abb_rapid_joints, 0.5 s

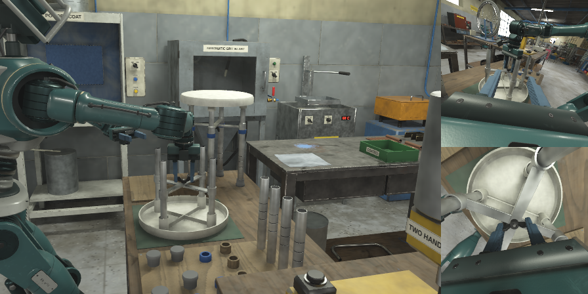R joints 79 31 -92 85 -99 82 -3, 505 -139 154, 0 0 -100, 85 -52 0, 45. L joints 69 60 -102 91 12 54 -127, 458 143 250, 12 -99 0, -99 -12 0, 56. Torso joints 399. Base. Camera -176 -1268 607, 58 78 -25, 81 -59 2
T_ROB_R: MoveAbsJ [78.8,30.8,-92.3,85.3,-99.0,81.6,-3.2], vmax, fine, tool0;
T_ROB_R: g_MoveTo 44.7;
T_ROB_L: MoveAbsJ [69.3,59.6,-101.7,91.2,11.7,53.6,-127.3], vmax, fine, tool0;
T_ROB_L: g_MoveTo 55.6;
Set_torso [399.5];
Set_base [0.0,0.0,0.0];

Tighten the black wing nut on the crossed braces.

T_ROB_R: MoveAbsJ [76.5,30.8,-89.2,84.8,-100.8,83.1,54.9], vmax, fine, tool0;
T_ROB_R: g_MoveTo 34.8;
T_ROB_L: MoveAbsJ [69.1,59.4,-101.7,90.9,11.8,53.6,-127.4], vmax, fine, tool0;
Set_torso [400.8];
